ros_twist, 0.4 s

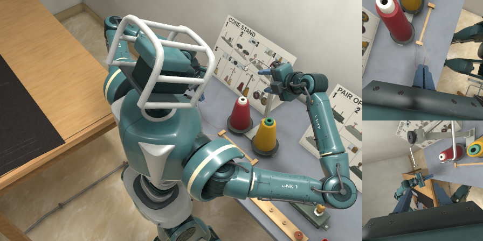R 414 -58 422, 3 82 -57, -2 -57 -82, 55. L 341 196 183, 2 -34 -94, -100 -9 1, 2. Base. Camera -283 -577 1271, 35 52 -78, 79 -61 -6

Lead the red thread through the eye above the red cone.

right_twist: {linear: {x: 0.000, y: 0.000, z: 0.000}, angular: {x: 0.00, y: 0.00, z: 0.00}}
right_gripper: {position: 0.055}
left_twist: {linear: {x: 0.019, y: -0.106, z: 0.071}, angular: {x: -0.11, y: -0.61, z: -1.40}}
left_gripper: {position: 0.006}
cmd_vel: {linear: {x: 0.000, y: 0.000}, angular: {z: 0.000}}
